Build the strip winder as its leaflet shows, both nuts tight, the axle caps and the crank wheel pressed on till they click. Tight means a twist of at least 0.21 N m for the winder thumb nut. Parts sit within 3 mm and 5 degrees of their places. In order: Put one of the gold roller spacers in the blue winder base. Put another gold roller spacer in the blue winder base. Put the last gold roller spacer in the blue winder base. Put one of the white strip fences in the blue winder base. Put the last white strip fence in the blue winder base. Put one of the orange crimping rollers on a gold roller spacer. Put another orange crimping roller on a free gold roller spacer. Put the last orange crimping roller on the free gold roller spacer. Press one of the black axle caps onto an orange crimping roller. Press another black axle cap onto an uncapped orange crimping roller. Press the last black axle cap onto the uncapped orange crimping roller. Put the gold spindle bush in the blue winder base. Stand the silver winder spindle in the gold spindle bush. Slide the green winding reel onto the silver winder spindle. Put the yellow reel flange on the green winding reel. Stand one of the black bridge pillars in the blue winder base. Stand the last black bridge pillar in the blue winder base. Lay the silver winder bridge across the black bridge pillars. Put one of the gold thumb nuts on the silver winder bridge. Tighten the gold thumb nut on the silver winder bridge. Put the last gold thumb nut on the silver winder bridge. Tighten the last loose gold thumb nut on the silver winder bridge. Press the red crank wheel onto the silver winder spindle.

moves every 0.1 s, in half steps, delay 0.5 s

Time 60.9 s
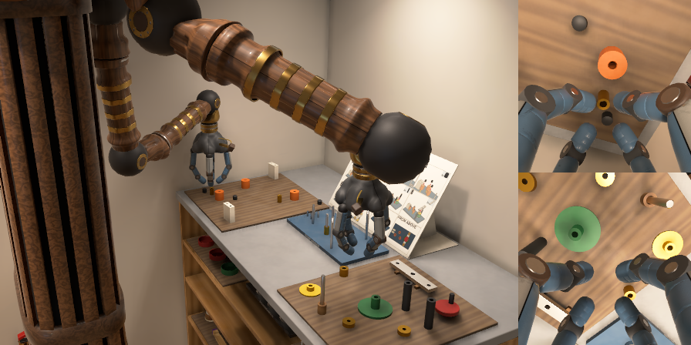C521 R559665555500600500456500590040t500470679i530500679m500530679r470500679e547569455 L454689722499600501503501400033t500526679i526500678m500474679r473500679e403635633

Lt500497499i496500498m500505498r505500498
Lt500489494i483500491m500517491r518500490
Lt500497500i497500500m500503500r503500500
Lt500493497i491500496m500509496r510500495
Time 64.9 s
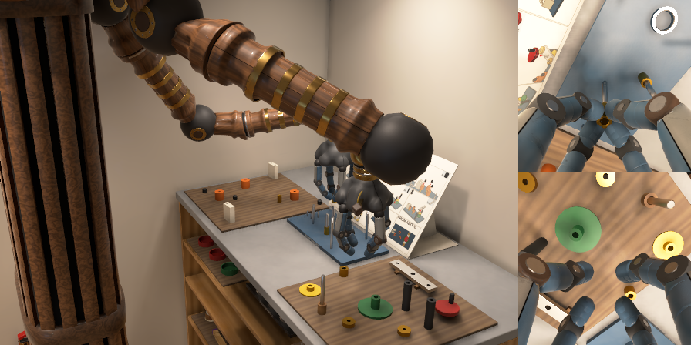C521 R559665555500600500456500590040t500470679i530500679m500530679r470500679e547569455 L555676655499600501520502402009t500514677i514500677m500486677r487500677e451616655

L495498503
hold
hold
hold
L497504500
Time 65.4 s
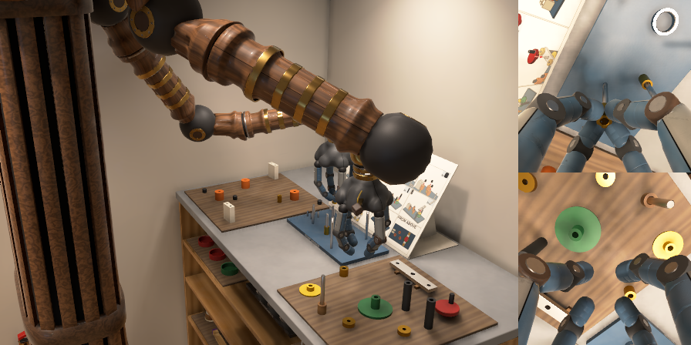C521 R559665555500600500456500590040t500470679i530500679m500530679r470500679e547569455 L555676655500600501520501402009t500514677i514500677m500486677r487500677e451616654

L494510501i472499480r528499480
L494512501
L494512501
L497514500
L497516500
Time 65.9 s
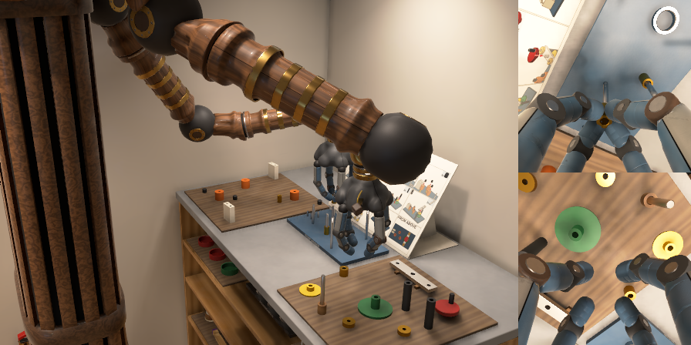C521 R559665555500600500456500590040t500470679i530500679m500530679r470500679e547569455 L555677655500600501520501402009t500514677i514500677m500486677r487500677e451617654

L497512500
L497508500498500499500
hold
L496500502
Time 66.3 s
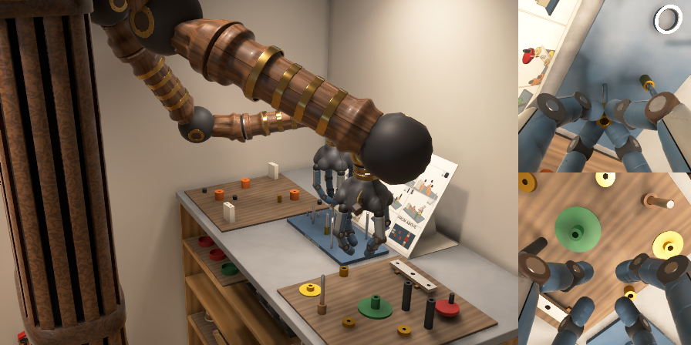C521 R559665555500600500456500590040t500470679i530500679m500530679r470500679e547569455 L555680655500600501520501402009t500514677i514500677m500486677r487499677e450617654

hold
hold
L497508500
L497522500
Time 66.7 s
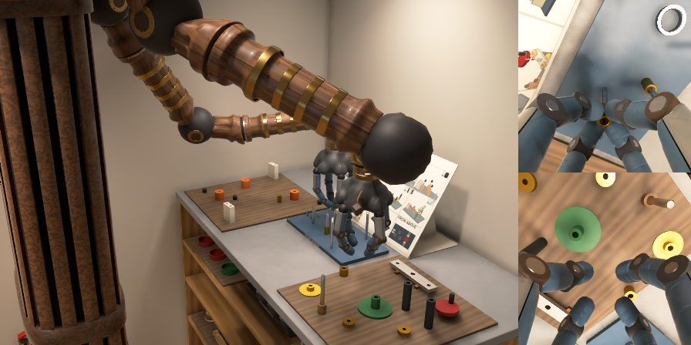C521 R559665555500600500456500590040t500470679i530500679m500530679r470500679e547569455 L555682655500600501520501402009t500514677i514500677m500486677r487499677e450618653

L496538502
L496548502500500500500
L496546499e507496501
L497534500t500488493i478499486m500522486r521499486
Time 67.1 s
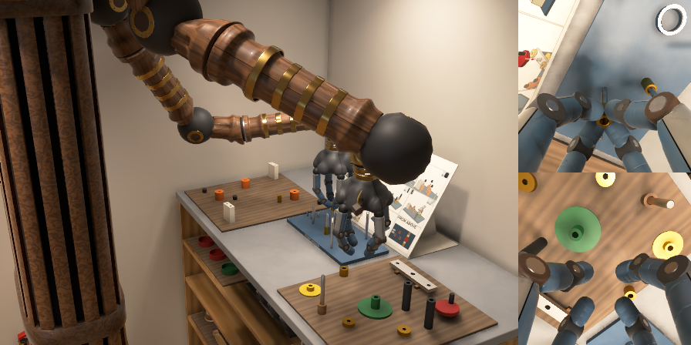C521 R559665555500600500456500590040t500470679i530500679m500530679r470500679e547569455 L555683655500600501520501402009t500514677i514500677m500486677r487499677e450618653

L496522502t500496498i492500496m500508496r508500496
L496514499t500501500i501500500m500499500r499500500
Li501500500m500499500r499500500
L497502500t500502499i502500499m500498499r499500499
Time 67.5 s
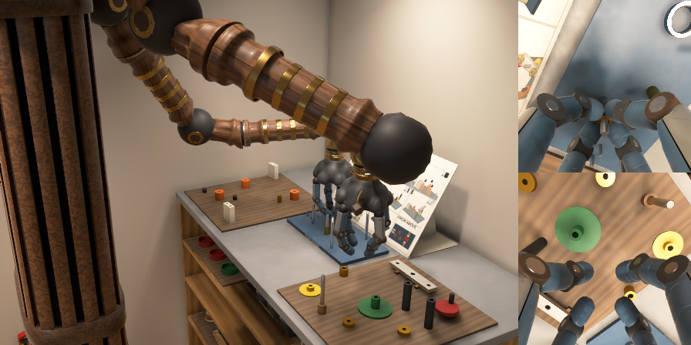C521 R559665555500600500456500590040t500470679i530500679m500530679r470500679e547569455 L555692655499600500520501402009t500514677i514500677m500486677r487499677e450618652

Lt500502499i502500499m500498499r498500499
L499498502t500506500i506500500m500494500r493500500
L497488500t500508501i509500501m500491501r489500501
L497472500t500507502i507500502m500492502r491500502
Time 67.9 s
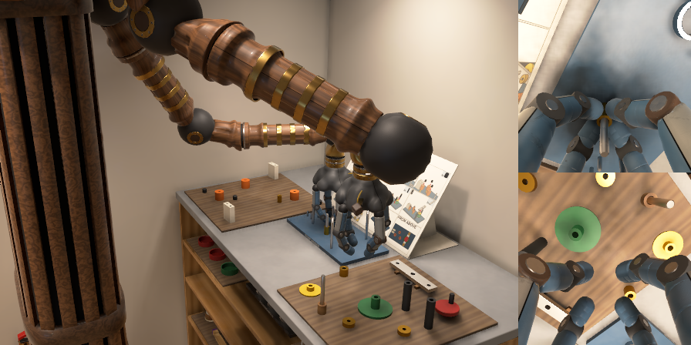C521 R559665555500600500456500590040t500470679i530500679m500530679r470500679e547569455 L555696655500600501520501402012t500516677i516500677m500484677r485500677e450618652

L496448502t500505502i505500502
L496430502
L493430505500504500500m500499501
L486440514499506502500
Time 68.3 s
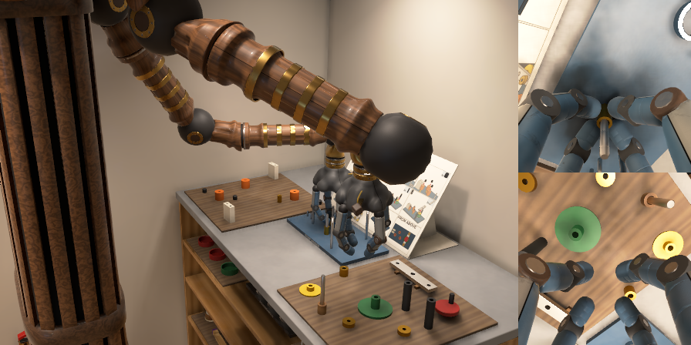C521 R559665555500600500456500590040t500470679i530500679m500530679r470500679e547569455 L555696655500600501520501402020t500520677i520500677m500480677r481500677e450618652

L467456538499510502500e486496527
L450472560502514501500e468502531
L437490575500516500500
L434502580499516502500
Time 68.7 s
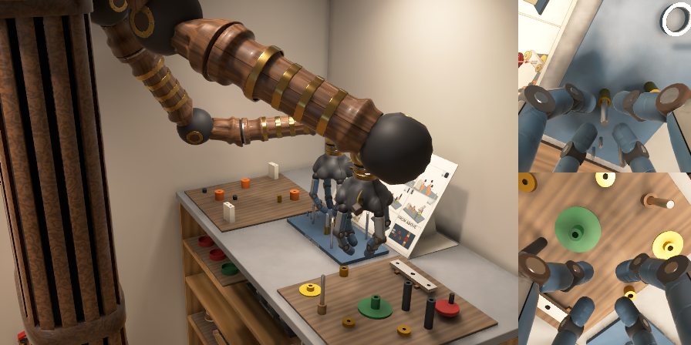C521 R559665555500600500456500590040t500470679i530500679m500530679r470500679e547569455 L554685655500600501520501402033t500526679i526500679m500474678r474500678e449618652

L432508582500516503500
L432510582502516501500
L431512583502516501500e455504521
L431514580500516503500
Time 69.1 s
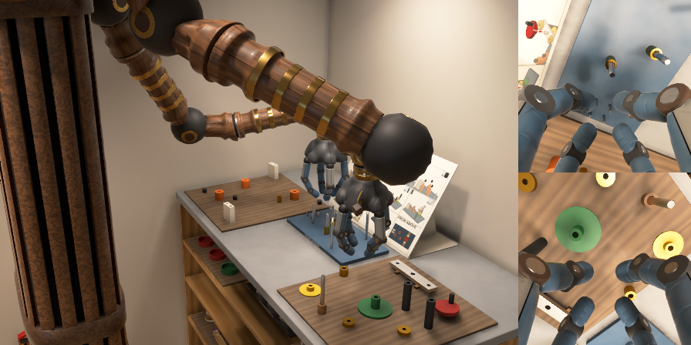C521 R559665555500600500456500590040t500470679i530500679m500530679r470500679e547569455 L547676665500600501511501401033t500526679i526500679m500474679r474500678e444619657

L434514580499516502500
L436516574500516500500
L446522562502516501500
L459526544502514501500e480496515
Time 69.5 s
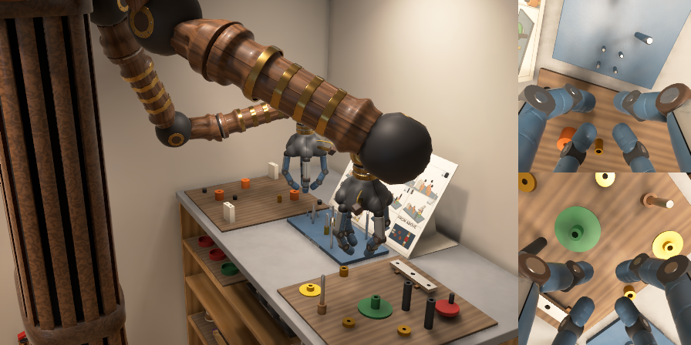C521 R559665555500600500456500590040t500470679i530500679m500530679r470500679e547569455 L532678683501600501498501400033t500526679i526500679m500474679r474500678e432622659

L477524525502512501500
L488518511502510501500
L496510502500506500500
hold
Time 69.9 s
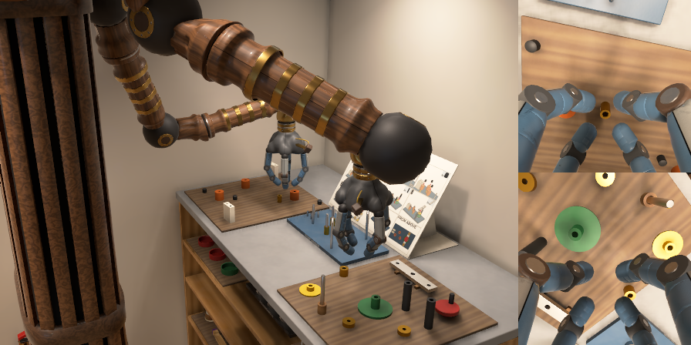C521 R559665555500600500456500590040t500470679i530500679m500530679r470500679e547569455 L518682700501600500486501401033t500526679i526500679m500474679r474500678e422624661

hold
hold
hold
L498506499
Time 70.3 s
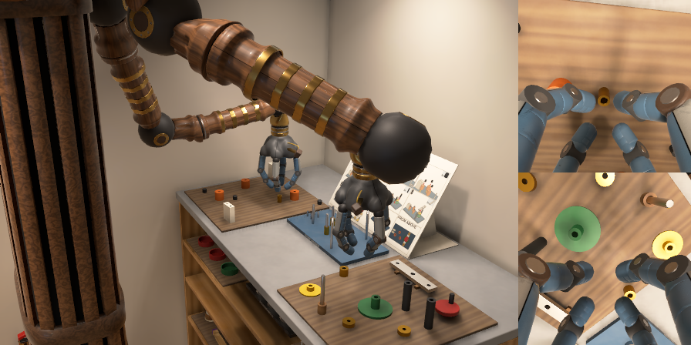C521 R559665555500600500456500590040t500470679i530500679m500530679r470500679e547569455 L514687704500600501477501403033t500526679i526500679m500474679r474500678e419623663

L498516499
L498528499
L498534499
L498532499
L498526499t500497500i498500500m500503500r502500500
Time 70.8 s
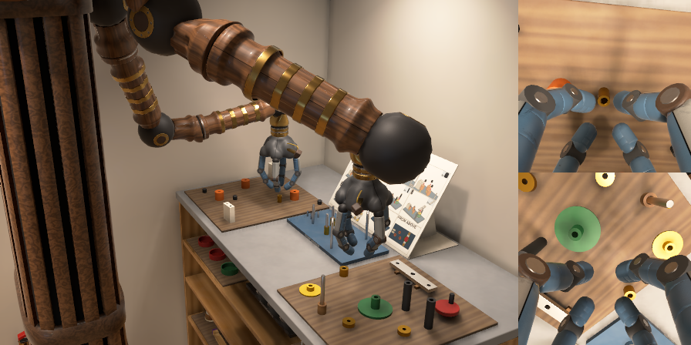C521 R559665555500600500456500590040t500470679i530500679m500530679r470500679e547569455 L514687705500600501477501403033t500526679i526500679m500474679r474500678e419624663

L497516498t500491500i492500500m500509500r507500500
L498508499t500488500i488500500m500512500r511500500
L498504499t500497499i496500498m500505498r504500499
L497500500t500489494i483500491m500517491r517500492
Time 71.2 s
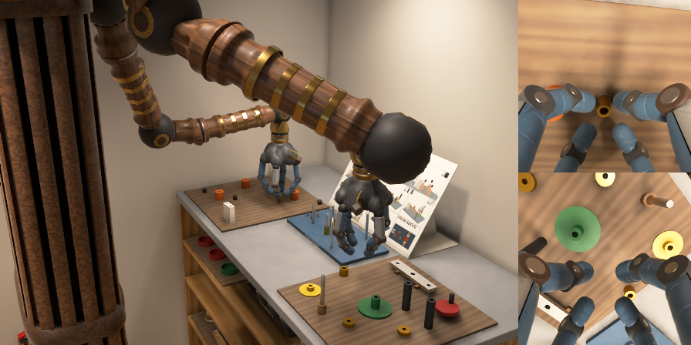C521 R559665555500600500456500590040t500470679i530500679m500530679r470500679e547569455 L514694704500600501477500403033t500526679i526500679m500474679r474500678e419624662

Lt500499500i497500500m500501500r503500500
Lt500494498i494500498m500507497r506500497
Lt500486492i482501489m500519488r518500489
L498498499t500478486i471501479m500531478r529500479
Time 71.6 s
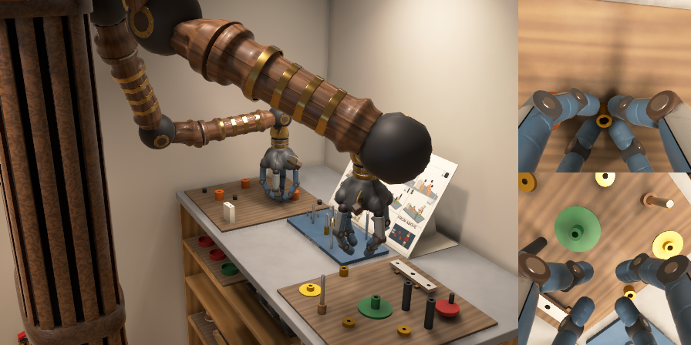C521 R559665555500600500456500590040t500470679i530500679m500530679r470500679e547569455 L514697704500600501477501403015t500517679i518500679m500482680r481500679e419624661

L498488499t500481488i475501482m500527482r525500483
L501474496500502500500t500483489i476500484m501525483r524500484
L507460482500508500500i477500485m501524484r523500485
L516450464500516500500e507494511
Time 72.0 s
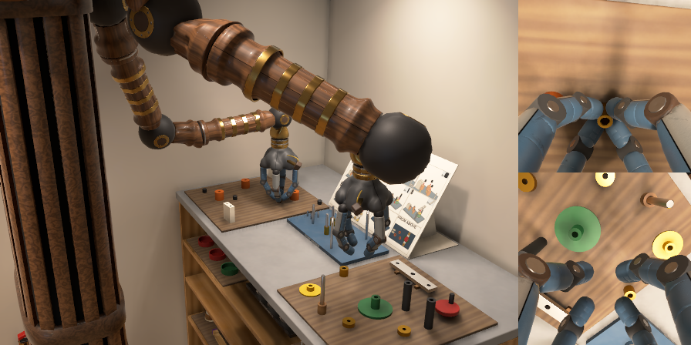C521 R559665555500600500456500590040t500470679i530500679m500530679r470500679e547569455 L514697704500600501477501403011t500515678i515499678m500485678r485500677e419624661

L527446444500520500500i478500485e514492508
L535450431500520500500e522492505
L541458420500522500500e530492504
L543464417500522500500e535492505
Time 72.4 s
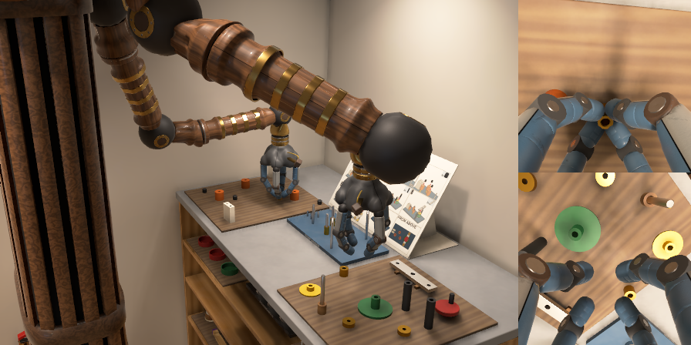C521 R559665555500600500456500590040t500470679i530500679m500530679r470500679e547569455 L515694704500600501475501403009t500514678i514500676m500486677r485500677e419624661

L543468417500520500500e537490504
L544470420500520500500
L541474420499522502500
L540480422497522500500
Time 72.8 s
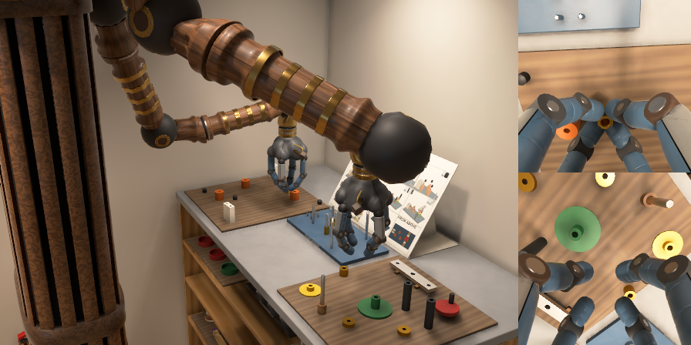C521 R559665555500600500456500590040t500470679i530500679m500530679r470500679e547569455 L522683691501600501462501408009t500514678i514500676m500486677r485500677e421624661

L534488435498520499500
L524500450498520499500
L514510470498518499500
L504512488498512499500e509492507
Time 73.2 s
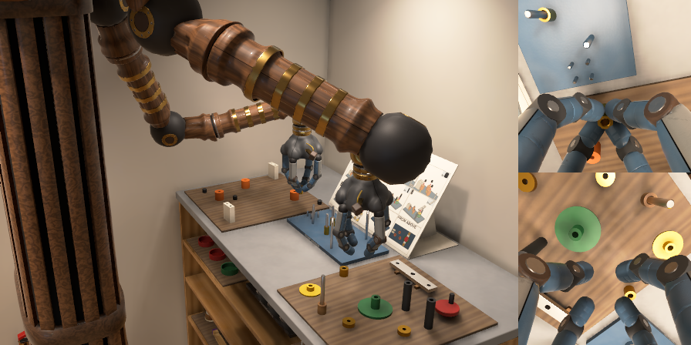C521 R559665555500600500456500590040t500470679i530500679m500530679r470500679e547569455 L532676673500600502447502415009t500514678i514500676m500486677r485500677e428622661

L500508497498506499500
hold
hold
hold
